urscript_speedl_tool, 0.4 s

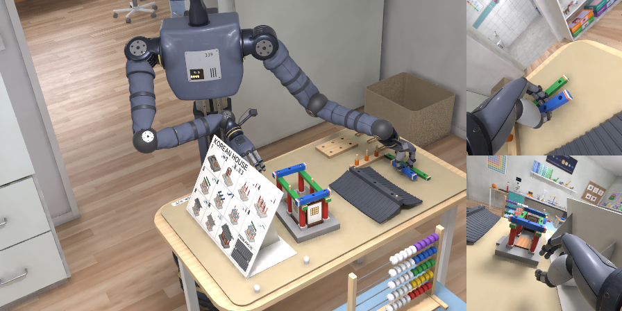R -7 1143 1661, 40 88 -25, 19 -35 -92, 31, tips 15 24 124, 24 70 126, 6 70 126, -10 40 66, -21 39 60. L 528 1223 1705, -1 100 0, -89 0 -46, 13, tips 15 -32 124, 24 -60 125, 7 -60 125, -10 -42 56, -22 -42 51. Base. Camera 1263, -5 55 84, 100 9 0

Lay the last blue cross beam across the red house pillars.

speedl(in_tool([0.000, 0.000, 0.000, 0.00, 0.00, 0.00]), a=5) # right
rq_move(171) # right
set_thumb([0.000, 0.000, 0.000]) # right
set_index([0.000, 0.000, 0.000]) # right
set_middle([0.000, 0.000, 0.000]) # right
set_ring([0.000, 0.000, 0.000]) # right
set_little([0.000, 0.000, 0.000]) # right
speedl(in_tool([0.000, 0.000, -0.015, 0.00, 0.00, 0.00]), a=5) # left
rq_move(255) # left
set_thumb([0.000, 0.000, 0.000]) # left
set_index([0.000, 0.000, 0.000]) # left
set_middle([0.000, 0.000, 0.000]) # left
set_ring([0.000, 0.000, 0.000]) # left
set_little([0.000, 0.000, 0.000]) # left
set_base([0.000, 0.000, 0.000])
